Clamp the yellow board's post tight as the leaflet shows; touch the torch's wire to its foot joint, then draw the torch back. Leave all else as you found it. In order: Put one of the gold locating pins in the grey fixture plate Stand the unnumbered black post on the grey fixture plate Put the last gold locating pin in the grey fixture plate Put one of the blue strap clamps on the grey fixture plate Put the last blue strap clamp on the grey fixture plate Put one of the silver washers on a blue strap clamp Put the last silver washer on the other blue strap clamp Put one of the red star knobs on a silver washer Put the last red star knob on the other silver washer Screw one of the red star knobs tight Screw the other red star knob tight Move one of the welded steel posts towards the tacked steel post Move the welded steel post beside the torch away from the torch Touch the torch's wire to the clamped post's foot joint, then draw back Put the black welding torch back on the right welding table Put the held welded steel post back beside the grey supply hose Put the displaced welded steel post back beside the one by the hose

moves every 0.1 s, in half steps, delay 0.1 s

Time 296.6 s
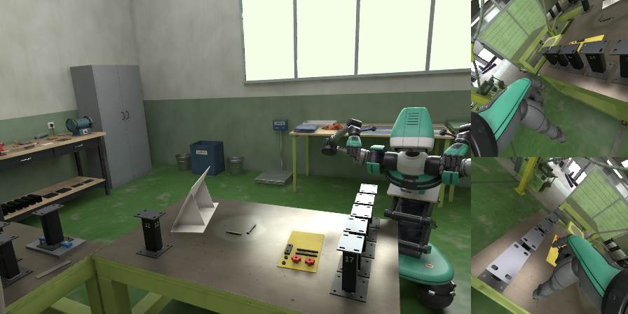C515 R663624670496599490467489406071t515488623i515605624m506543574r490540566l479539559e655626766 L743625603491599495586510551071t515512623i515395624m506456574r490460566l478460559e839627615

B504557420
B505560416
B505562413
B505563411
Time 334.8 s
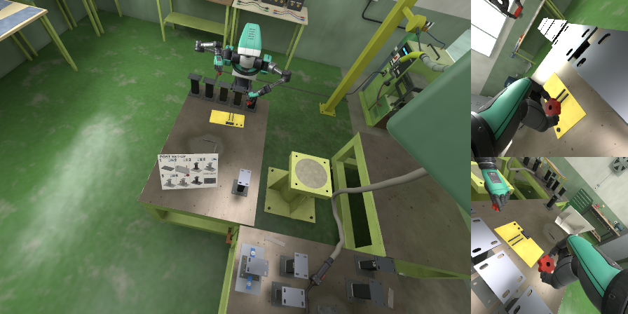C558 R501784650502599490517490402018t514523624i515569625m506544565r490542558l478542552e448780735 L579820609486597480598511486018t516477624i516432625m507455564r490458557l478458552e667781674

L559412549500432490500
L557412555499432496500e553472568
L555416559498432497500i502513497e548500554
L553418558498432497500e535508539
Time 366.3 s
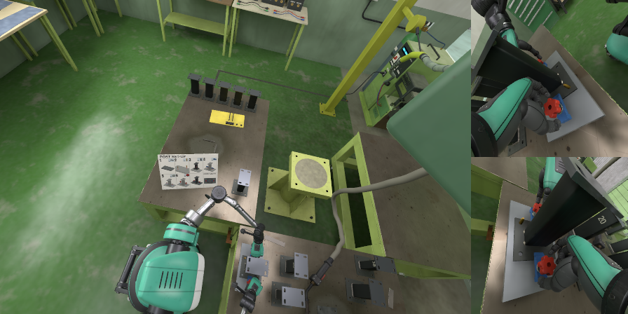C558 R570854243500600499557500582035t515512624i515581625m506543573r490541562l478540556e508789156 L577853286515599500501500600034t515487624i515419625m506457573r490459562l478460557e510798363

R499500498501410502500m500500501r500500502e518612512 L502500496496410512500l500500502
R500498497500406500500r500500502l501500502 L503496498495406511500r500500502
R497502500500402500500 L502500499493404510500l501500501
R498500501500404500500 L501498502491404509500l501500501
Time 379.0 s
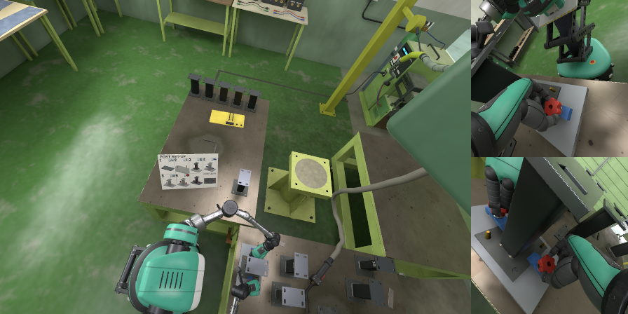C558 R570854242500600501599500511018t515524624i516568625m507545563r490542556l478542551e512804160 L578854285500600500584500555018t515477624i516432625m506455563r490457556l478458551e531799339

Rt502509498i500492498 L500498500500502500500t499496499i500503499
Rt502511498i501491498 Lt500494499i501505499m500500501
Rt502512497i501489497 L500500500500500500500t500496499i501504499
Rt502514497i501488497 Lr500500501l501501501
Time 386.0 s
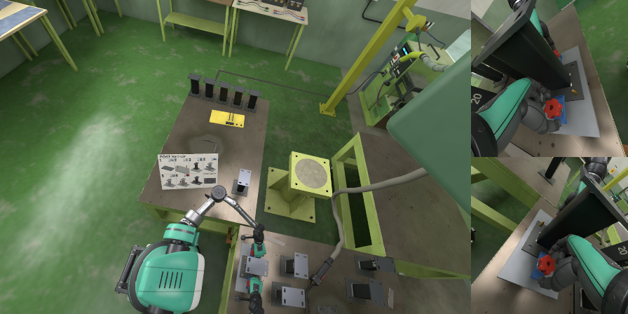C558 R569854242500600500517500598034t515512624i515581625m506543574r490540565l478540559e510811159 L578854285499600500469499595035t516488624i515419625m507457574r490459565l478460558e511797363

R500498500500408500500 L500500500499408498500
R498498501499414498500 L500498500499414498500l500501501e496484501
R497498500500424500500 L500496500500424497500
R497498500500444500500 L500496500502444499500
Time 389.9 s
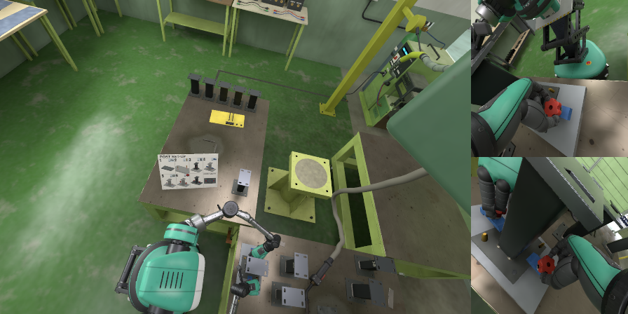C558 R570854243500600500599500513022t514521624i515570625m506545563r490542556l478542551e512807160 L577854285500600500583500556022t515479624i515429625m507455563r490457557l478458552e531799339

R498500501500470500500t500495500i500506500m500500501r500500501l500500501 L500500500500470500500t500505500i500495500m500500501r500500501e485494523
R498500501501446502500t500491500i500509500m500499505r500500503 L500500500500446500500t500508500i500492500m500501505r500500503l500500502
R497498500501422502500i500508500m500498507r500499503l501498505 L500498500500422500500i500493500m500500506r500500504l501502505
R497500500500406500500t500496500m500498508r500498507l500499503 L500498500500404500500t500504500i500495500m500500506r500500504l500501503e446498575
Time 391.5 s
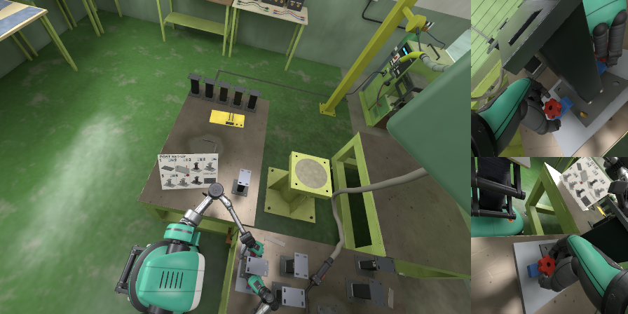C558 R569854242500600501436499577034t515513624i515580625m506543575r490540566l478539559e519811181 L578854285500600499408500538034t515487624i515419625m506456574r490460566l478461559e507794365

hold
L500500500502500499500
hold
hold
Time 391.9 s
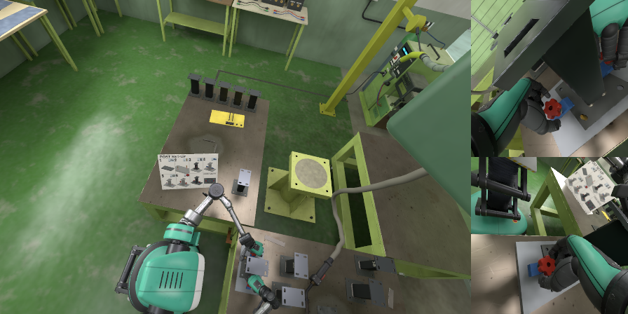C558 R569854242500600500435500576034t515513624i515580625m506543575r490540566l478539559e519811182 L578854285501600500407501537034t515487624i515419625m506456574r490460566l478461559e508794365

Ri500499500 Li500501500
R500500500500502500500t500506500i500494500 L500500500500502500500t500494500i500506500
R500500500500504500500t500512500i500488500 L500500500500504500500t500488500i500512500
R498500501500506500500t500508500i500492500 L499498498500506500500t500488500
R498498501500510500500t501504500m500500499 L499498498500510500500t500497500i500503500
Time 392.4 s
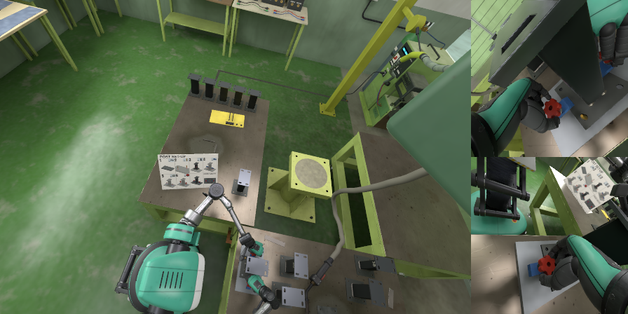C558 R569854242500600500436500577023t515520624i515572625m506543575r490540566l478539559e519811182 L578854285500600500408500538023t515481625i515427625m506457574r490460566l478461559e508794365

R498498501500520500500t501508498i501492498m500500497r500500497l501501498 L500498500500520500500t501494499i501504499m500500498r500500498l501500499
R500498500500532500500t502514497i502487497e489502461 L500498500500532500500t501489497i501509497m501500497r500500497l501500497
R500500500500554500500t501511498i501491498m500500497r500500497l501501497 L500498500500554500500t501488497r500500497e493498505
R500498500502572499500t502512498i501490498m500500497r500500497 L499498498500574500500t500493498i500505499m500500497r500500497l501500497
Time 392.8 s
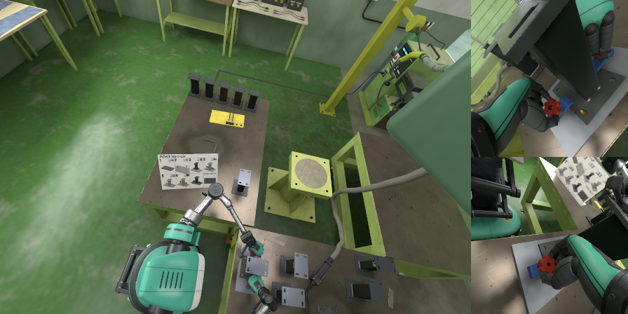C558 R569854242500600499450501587018t514522624i516568624m506543572r490540563l479539557e518812177 L578854285500600500415500553019t515478624i516431624m506457572r490460564l479461557e507795366

R500498500502584499500t502510498i501492499m500500497l500500498 L499496498500584500500t500495499i501503500m500500497r500500497
R500498500502588499500t502511498i501491498m500500497r500500497l500500498e465498427 L499498498500588500500t500494499i501504500m500500497l500499498
R500498500500592500500t502512498i501490498m500500497l500500498 L498498501498592501500t499492499i501506499m500500497r500500497l500500498
R500498500500598500500t502510498i500492498m500500497r500501497l500501498 L497498500498600501500t499491498i501508498m500500497l500500498
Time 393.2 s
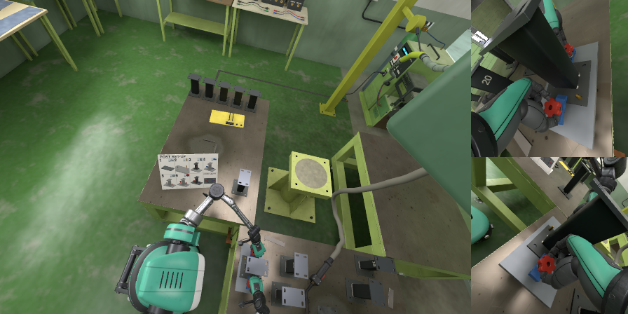C558 R569854243500600499506501600018t514523624i516568625m506543568r490540560l479540554e512813163 L578854285500600501458500591019t516478624i516431625m507456568r490460561l479460554e508795365

R500498500502602499500t503512498i501490498m500500497l500501498 L497498500500604500500t499490498m500500497r500499497l500499498
R500500500502602499500m500500497r500501497l500501498e484488474 L497498500500604500500t499487497i501513497m500500497l500499498e561504442
R500498500502602499500m500501498r500501498 L497498500500604500500t500486497
R500500500501604502500t502511497m500501498l500501499 L497498500500604500500m500499498r500499499l500499499
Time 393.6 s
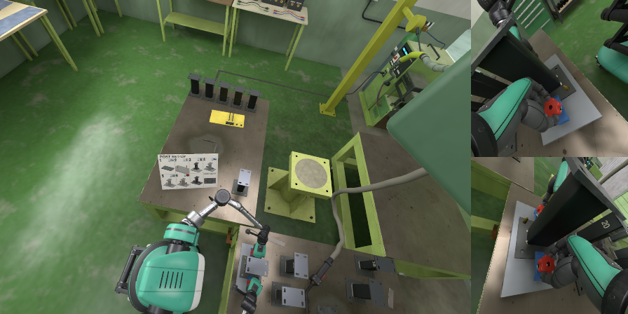C558 R570854243500600500568500573018t515523624i516568625m506544564r490541557l478541552e507809154 L578854285500600500527500596018t515477624i515432625m506456565r490459558l479459552e518797357

R501500502500598500500 L500498500501600502500e557500418
R501500502500586500500m500501499r500501499 L500498500503586500500t499486497m500499499
R500500500499564498500 L499498498503564500500r499499499
R498500501498536501500 L497498500503536500500
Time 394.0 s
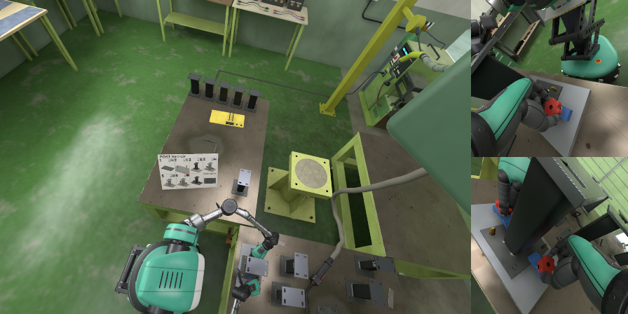C558 R570854243501600501599499515019t514523624i516568625m506545563r490542556l478542551e511808159 L577854285500600499581501559018t516477624i515432625m506455563r490458557l478459551e530798340

hold
R500498500498502501500
L499498498502500499500
hold
Rt503510498i501492498 Lt498489498i502510498r500499499
Rt501504499i500497499 L498498501t499495499i501504499
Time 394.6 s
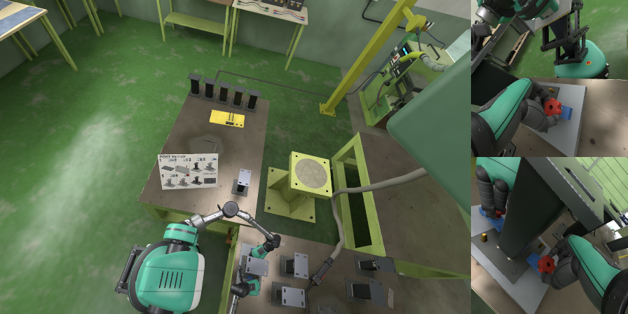C558 R570854243501600500600499510019t514523624i516568625m506545562r490543556l478542551e511808161 L577854285500600499584501554018t516477624i515432625m506455563r490458556l478458551e531798338

Rt500499500i500501500 L498498501502498499500t500501500i500499500r500501500
R498498501500496500500t500499500i500501500 L498498501502496499500t500501500r500501500
R497498500500492500500t500499500i500502500 L498498501502492499500t500502500i499498500
R497500500500484500500t500498500i500502500 L500498500501484502500t500502500i500498500
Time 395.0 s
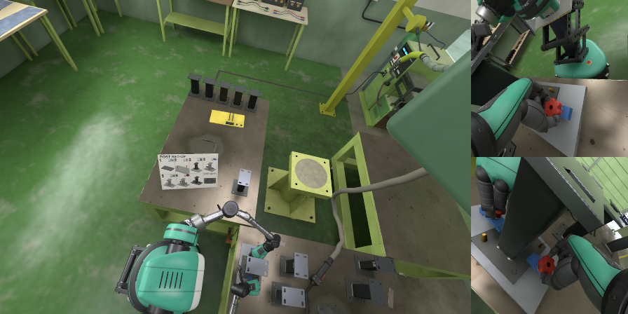C558 R570854243501600500599499512022t514521624i515570625m506545562r490543556l478542551e511808160 L577854285500600500583500555021t516479624i515431625m506455563r490458556l478458551e530798339

R500500500500472500500t500495500i500505500m500500501r500500501 L500500500500472500500t501504500i500495500m500500501r500500501
R498500501500448500500t501492500i500511500m500499505r500497503l500500503 L500500500500448500500t500509500i500489500m500501505r500501504l500501501e474494543
R498500501500422500500i500511500m500499506r500498506l501498505 L498500501500422500500t500507500m500500506l501502505
R497498500500406500500i500506500m500500506r500499504l500499503 L500498503500404500500t499504500i500494500m500500506r500501507l500501504
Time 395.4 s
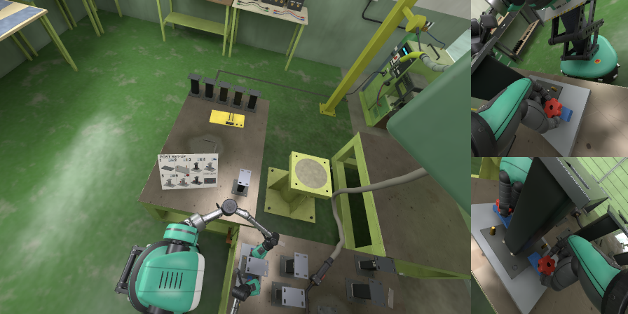C558 R570854243500600500593500537031t514515624i515578625m506544565r490541558l478542553e508809156 L578854285500600500566500575031t516486624i515423625m506456566r490459558l478459552e526797347

R499498498500400500500i500501500m500500506r500500503l501498505 L501500502500398500500m500500506l500501503
R500498500501398502500m500499505r500500502 L500498500499398498500m500501505r500500504l500500502e437492570
R500498500501396502500m500499504 L500498500499396498500r500500502
R498498501503398500500r500500502l500500502 L500498500499398498500r500500502l501500502
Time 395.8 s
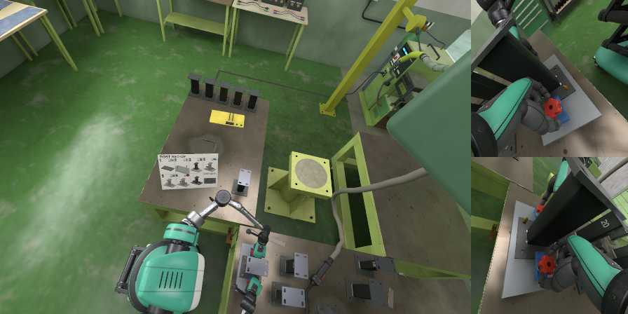C558 R569854243500600499548501588035t515512624i515581625m506544573r490540563l479539558e508812156 L578854285500600501503499600035t515488624i515419625m506456573r490460564l478460556e514796360

R497498500503402500500r500500502 L500498500497402500500m500500501
R497500500500406500500r500500502e534504564 L499498498499406498500l500500502e464484526
R498500501500408500500r500500502 L499498498499410498500
R498498501500412500500 L500498500499412498500
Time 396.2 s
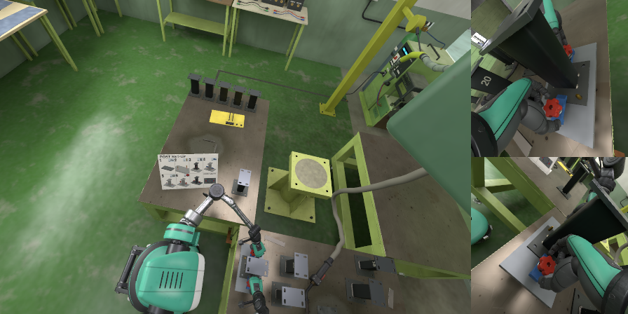C558 R569854243500600500483500599035t515512624i515581625m506543574r490540565l478539560e514814168 L578854285500600500440500580035t515488624i515419625m506457574r490460566l478460558e507794366

R500500500500420500500 L501500502499418498500
R500498500499430498500 L503498500499430498500
R499498498499454498500 L502498499502456499500l501501501
R499498498 L499498498502480499500
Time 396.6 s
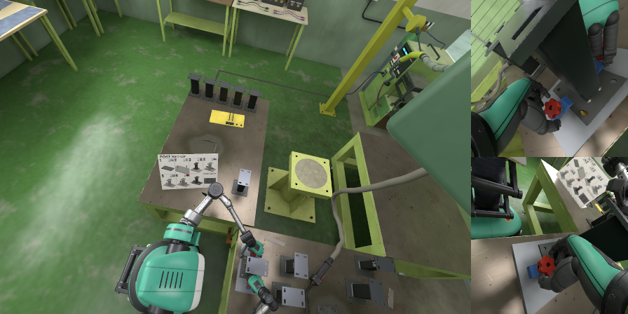C558 R569854243500600501436499577035t515512624i515581625m506543574r490540566l479539560e519812182 L578854286500600499408501539035t515488624i515419625m506457574r490460566l478460559e507793365

hold
R500500500498500501500
hold
hold
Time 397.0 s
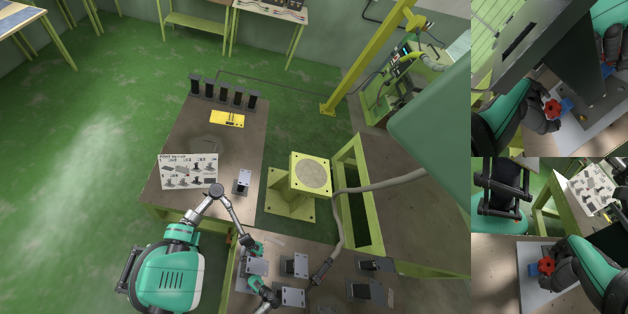C558 R569854242500600500433500574035t515512624i515581625m506543574r490540566l479539560e519812183 L578854285501600500406501535035t515488624i515419625m506457574r490460566l479461560e508793365

hold
Rt501505500i500495500 L498500501t500495500i500505500
R500500500500504500500t501511500i500489500 L498500501501504502500t500489500i500511500
R500500500500506500500t500512500i499488500 L498500501501506502500t500488500i500512500
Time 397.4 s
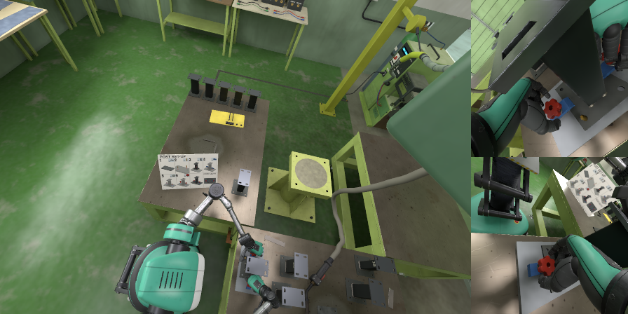C558 R569854242500600500433500574028t515517624i515576625m506543574r490540566l479539560e519812183 L578854286500600500407500536028t515484624i515424625m506457574r490460566l479461560e508793365

R500500500500510500500t500504500i500497500l500500499 L500500500500510500500t500498500i500502500e497494502
R500498500500520500500t500507499i501494499m500500497r500500497l500500498e494498475 L502498499499520498500t501495499i501505499m500500498r500500498l500499498
R498498501500534500500t501512498i502490498l501500497 L502498499500532500500t501489498i501509498m500500497r500500497l501500497
R500498500500554500500i501490498m500500497r500500497 L500498500500554500500t501487498i501512498m500500497r500500497l501500497
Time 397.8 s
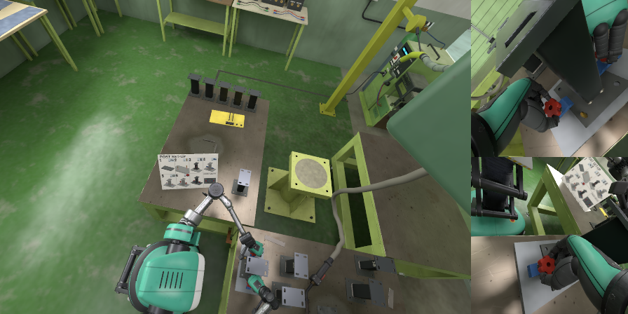C558 R569854242500600500441500581020t514522624i516570625m506544572r490540564l478539558e519812181 L578854285501600500411500545020t515479624i515430625m507456573r490460565l479461559e507793365

R498500501500574500500t502515497i501489497m500500497r500500497l501501497 L497498500500574500500t500486497i501510498m500500497r500500497l501500497
R500500500502586499500t503516497m500500497e467508416 L498498501500586500500t500487497m500500497r500500497
R500500500502590499500m500500497r500500497l500500498 L500500500500590500500t500486497i502513497m500500497r500500497l500500498
R500500500502592499500m500500497r500500497l500500498 L500500500500594500500m500500497r500500497l500500498
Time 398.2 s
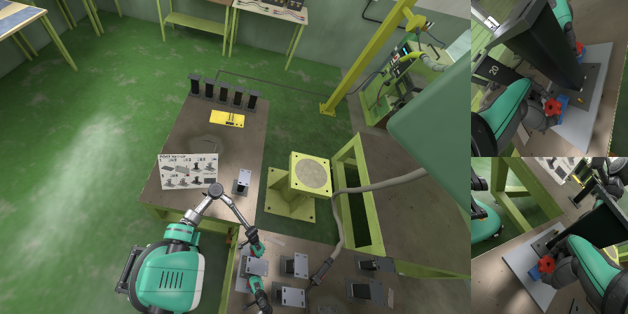C558 R569854242500600499496501600018t514523624i516568625m507544568r491540561l479540555e512813163 L578854286500600501450500587017t516477624i515432625m507456569r490460561l479461555e508795365

R500498500500598500500i501489498m500500497l500500498 L499498498498600501500m500500497l500500498
R500500500500604500500m500500497r500501497l500501498 L497500500498604501500m500500497r500499497l500499498
R500500500502604499500e483488473 L497500500500606500500
R500500500502604499500t502513497i501488497m500501498l500501498 L498500501500606500500t499486497m500500497l500499499
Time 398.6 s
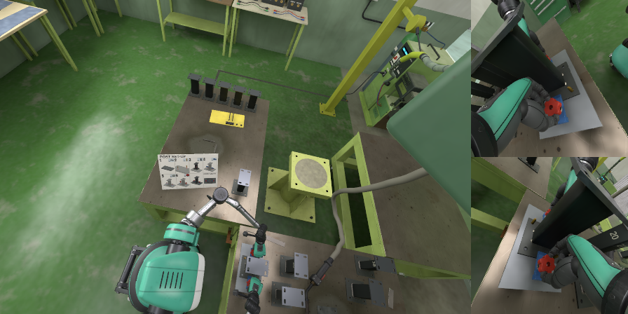C558 R570854243500600499553501585017t514524624i516569625m507544565r491541558l479540553e508811155 L578854285500600500508500600017t516477624i515432625m507456566r490460558l479460553e515797360

R500500500500604500500m500501498r499501499 L498500501501606502500
R502500499499600498500 L498500501501600502500m500499498r500499499l500499499
R502500499499588498500 L497498500503588500500e547500428
R502500499499566498500t503513497r500502499l500501500 L497498500503566500500
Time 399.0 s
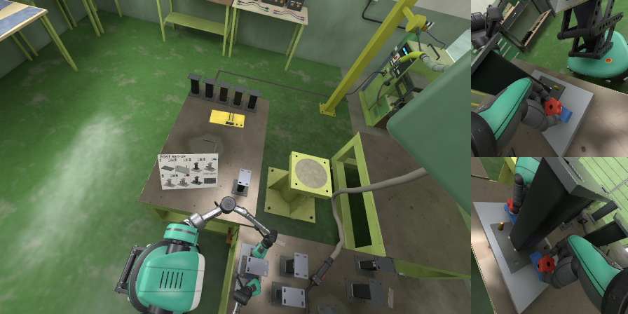C558 R570854243500600501597500525018t514524624i515569625m507545563r490542556l478541551e510810158 L578854285500600499575501566018t516477624i515432625m507456563r490458557l478459551e529799342

R502500499497536500500 L498498501503536500500m500499500r499499499l500499499
hold
Lt499488497i502511497r499499499
Lt499487497i502512497
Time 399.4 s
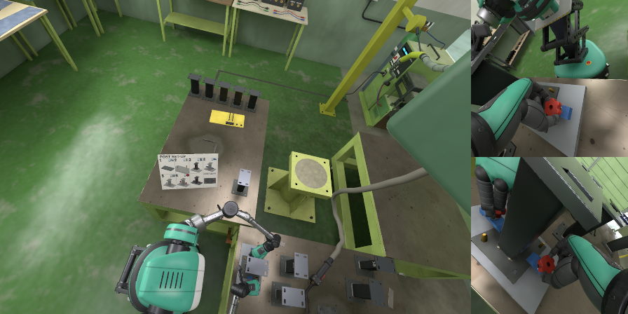C558 R570854243500600500600500510018t514524624i515568625m507545563r490543556l478542551e511810160 L577854285500600499584501554018t515477624i515432625m507455563r490458556l478458551e531799339

Rt502512498i501490498 Lt499488498i501511498
Rt501505499i501496499 Lt500495499i500504499
Rt499500500i500501500 Lt501500500i500499500
R499500498500496500500t500499500 L500500500500496500500t501501500
R499500498500492500500t500499500i500502500 L499500498500492500500t501502500i500498500
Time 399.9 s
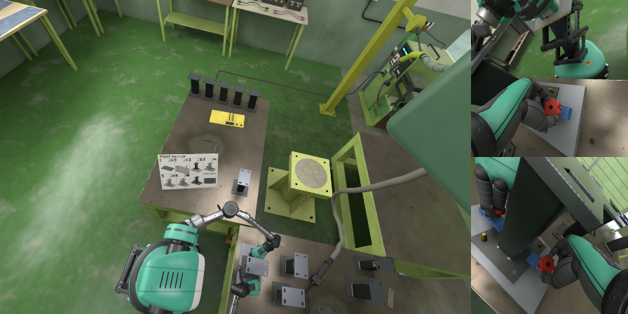C558 R570854242500600500599500511020t515522624i515570625m507545563r490543556l478542551e511810160 L577854285500600500584500555020t515478624i515430625m507455563r489457556l478458551e531799339

R497500500500484500500t500498500i500502500 L497500500500482500500t500502500i500498500
R498500501500472500500t499496500i500505500m500500501 L500500500500472500500t501505500i500496500m500500501r500500501l500500501
R498500501500448500500t499490500i500510500m500499505r500499502l500500503 L501500502500448500500t501509500i500491500m500501505r500501502l500501501e476496542
R498498501500424500500t500492500i500511500m500500506r500498506l501498505 L500500500500424500500t501509499i500491500m500501506r501502506l501502505
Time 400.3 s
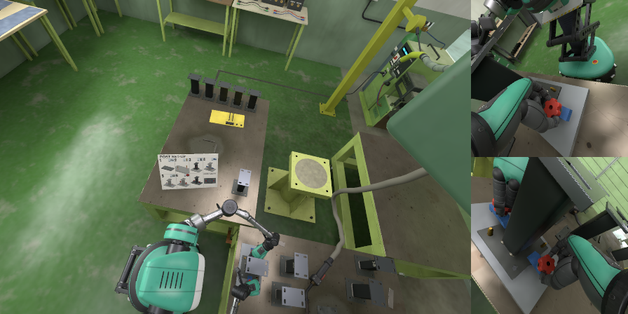C558 R570854243500600500597500525025t515519624i515574625m507545563r490543556l478542551e510810159 L578854285500600500575500566026t515482625i515427625m507455563r489458556l478458551e529799341

R500498500500406500500t500495500i500506500m500500506r500498504l501497506 L500498500502404499500t500505500i500494500m500500506r500501504l501502506
R498496501503396500500i500501500m500500506r500498506l500499503 L500498500499396498500t499500500m500500506l500501504e437492577
R500498500503394500500m500499505r500499505l500500502 L501498502499392498500m500501505r500500502l500500502
R500496500503394500500l500500502 L500498503499392498500t500499500l500500502
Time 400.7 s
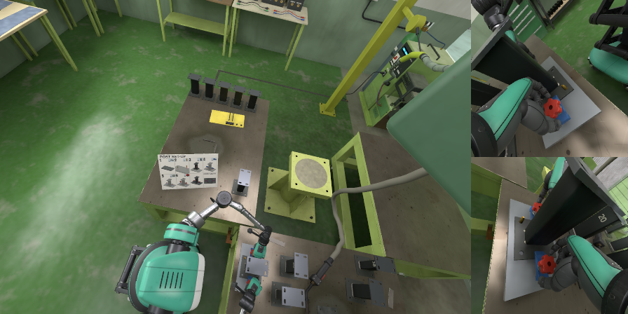C558 R569854243500600499562501578035t515512624i515581625m507544571r490540562l478540557e507811154 L578854285500600501519499598035t515488624i515420625m507456571r490459561l478460556e520798354

R498500501500398500500 L500498500499396498500r500500502
R498498501502402499500m500500501r500500501 L502498499499402498500r500500502e454486535
R498498501502406499500l501500501 L502498499499406498500m500500501r500500502l501500501
R497498500501408502500 L500498500499408498500r500500502
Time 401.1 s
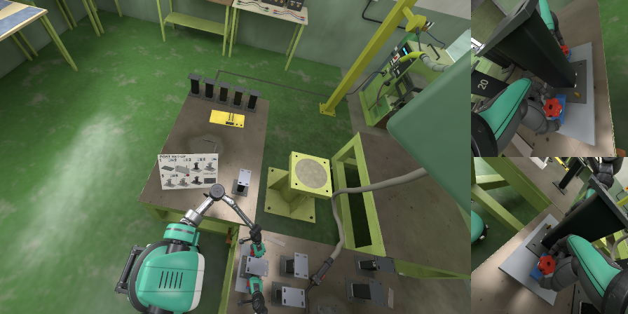C558 R569854242501600500498500600035t515512624i515581625m507543574r490540566l478540559e511814161 L578854285499600501451499587034t515487624i515420625m507457574r490459564l478460558e509796364

R497502500500412500500l500499501 L500500500499412498500r500500502
R500500500500420500500 L503498500500420497500l500501501
R500498500499436498500 L500498500500436497500e510490493
R498496501497464500500 L500498500500464497500
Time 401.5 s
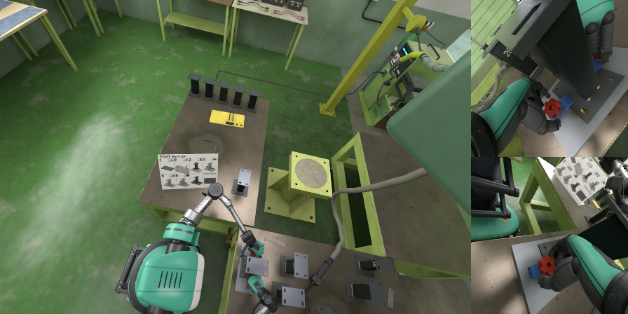C558 R569854242500600501439499580035t515512624i515581625m507543574r490540566l478539560e518813180 L578854286500600499409500542034t515488624i515420625m507457574r490459566l478461560e507794365

R499498498497486500500 L500498500500486500500
L500498500
hold
hold
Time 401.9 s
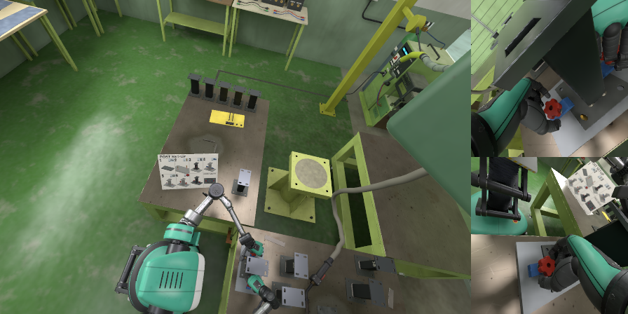C558 R569854242500600500435500576035t515512624i515581625m507543574r490540566l478539560e519812182 L578854286500600499407500536034t515488624i515420625m507457574r490459566l478461560e508794365

hold
R501500502500502500500t500504500i500496500 L500500500502502499500t500496500i500504500
R501500502500504500500t500509500i500490500e499494496 L500500500502504499500t500490500i500510500
R500500500500506500500t500512500i500488500 L500500500500506500500t500488500i500511500
R499498498500510500500t500502500i500499500 L500500500500510500500t500497500i500502500
R498498501500520500500t501506499i501495499m500500499r500500499l501501499 L500498500500520500500t501495499i501504499m500500498r500500498l501500498
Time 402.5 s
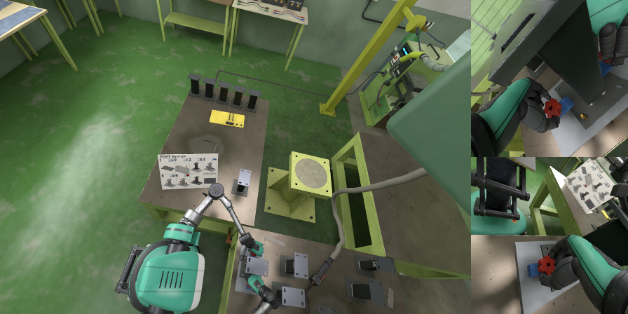C558 R569854242500600500437500578021t515521625i515571625m507543574r490540566l478539560e519812181 L578854286500600500408500539022t515480625i515429625m507457574r490459566l478461560e507794365

R501500502500532500500t501511498i501491498m500500497r500500497l501501497 L500498500500532500500t501490498i501508498m500500497r500500497
R500500500500556500500t501514497i501487497 L498498501500554500500t501488498i501510498m500500497r500500497l501499497
R500500500500576500500i501490498m500500497r500500497l501500497e472512422 L497498500500576500500t500489498i501508499m500500497r500500497
R500498500502588499500t502510498i501493499m500500497r500500497l501500498 L499496498500588500500t499486497i501512498m500500497r500500497l501500497
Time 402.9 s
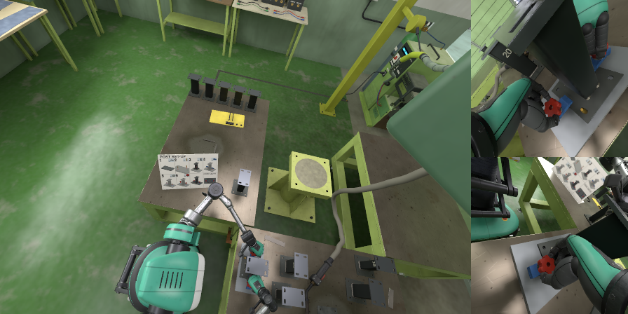C558 R569854243500600499455501589019t514522624i516568624m507543572r490540563l479540557e517814175 L578854286500600500419500558018t516478624i516431624m507457572r490459563l479461558e506795366

R500498500502588499500t503510499i501492499m500500497l500500498 L499496498498590501500m500500497r500500497l500500498
R500498500502592499500t503512498i501490498m500500497r500500497l500500498 L499498498498594501500i502513497m500500497r500500497l500500498e533506477
R500500500500598500500t502510498i500491498m500500497l500500498e469478443 L500498500500600500500t500486497m500500497r500499497l500500498
R500500500500604500500t502511498i501490498m500500497r500501497l500501498 L499498498500604500500i502513497m500500497l500499498
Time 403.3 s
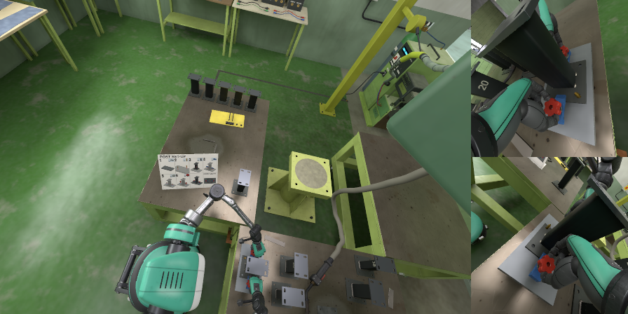C558 R569854243500600499515501599018t514523624i516568625m507543568r490540560l479540555e510814160 L578854285500600500467500594017t515477624i515432625m507457568r490459560l479460555e510796364

R500500500502604499500t502513497i501488497m500500497l500501498 L497498500500604500500
R500500500502602499500m500500497l500501498 L497500500500604500500m500500497r500499498l500499498e563506430
R499500498500602500500m500501498r499501498 L498500501500606500500
R500500500500598500500l500501499 L498498501501600502500
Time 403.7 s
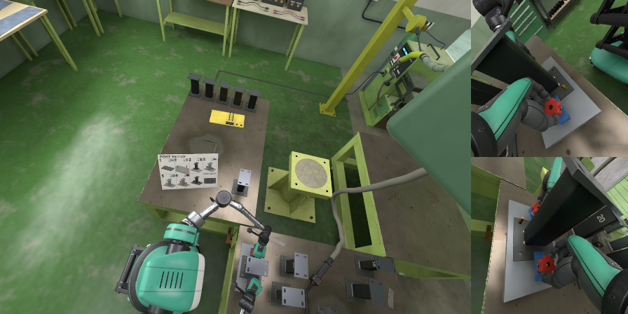C558 R570854243500600500581500559017t514523624i515568625m507543564r490541558l479541552e508808155 L578854285500600499545500589017t516477624i515432625m507456564r490458557l478459552e524798349

R500500500500586500500 L498500501503584500500t500487497m500499499r499499499l500499499e545500429
R500500500500562500500m500501499r500502499 L498498501503560500500
R500498500498532501500 L498498501503532500500
hold
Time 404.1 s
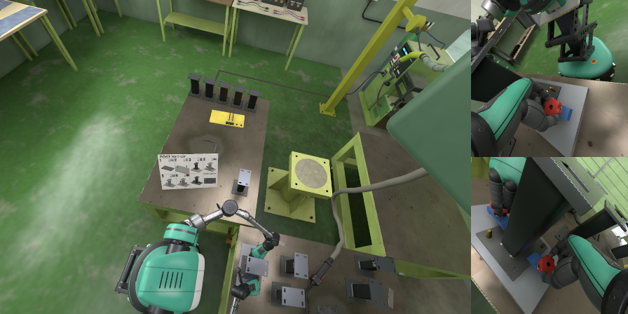C558 R570854243501600501599499511018t514524624i515568625m507545563r490542556l478542551e511808160 L578854285500600499583501556018t516477624i515432625m507456563r490457556l478458551e531798339

Rt502508499i502492499
Rt502509498i502491498
Rt501508498i501492498 Lt500490498i501509498
R500500500t500503499i500497499 Lt500496499i500504499
R500500500500498500500t499500500i499501500 Lt500501500i500499500
R499500498500496500500t500499500i500502500 L497500500500496500500t500501500i500499500
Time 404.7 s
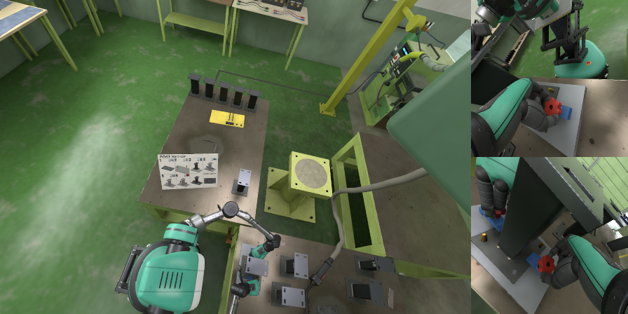C558 R570854243500600500600500510020t514522624i515568625m507545562r490543556l478542551e511808161 L577854285499600500584500554019t515477624i515431625m507456563r490457556l478458551e531798338

R499500498500492500500t500499500i500502500 L499500498500492500500t500502500i500498500
R500500500500484500500t500498500i500502500 L500500500500482500500t500502500i500498500
R500500500500470500500t500495500i500505500m500500501r500499501l500500501 L500500500499470498500t500505500i500495500m500500501r500500501l500500501
R498500501500446500500t500491500i500509500m500499505r500498504l501498503 L498500501500444500500t500510500i500491500m500501506r500500503l500502504
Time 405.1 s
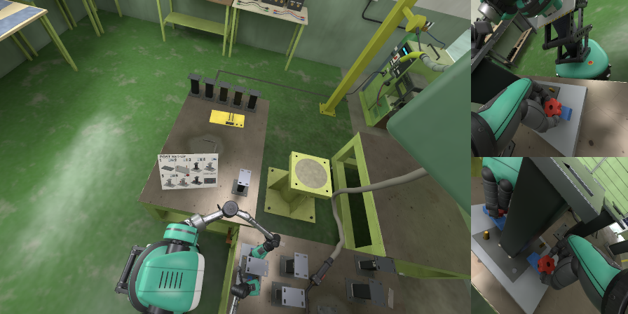C558 R570854243500600500598500518023t514520624i515571625m507545562r490543556l478542551e510809159 L577854285499600500579500561023t515480624i515429625m507456563r490457556l478458551e529799341

R498500501500422500500t500491500m500498507r500499503l501497504e480498468 L500498500500422500500i500491500m500502507r500501503l500501503e458494565
R498498501500406500500t501495500m500498508r500499506l501498505 L500498500500406500500t500504500i500494500m500501507r500502507l501502505
R500498500502400499500t501499500i500502500m500500506l500499504 L500498500499400498500i500498500m499500506r500501504l500500503
R498498501502398499500m500500504l500500503 L500498500499396498500t500499500r500500504l500499503e435492571
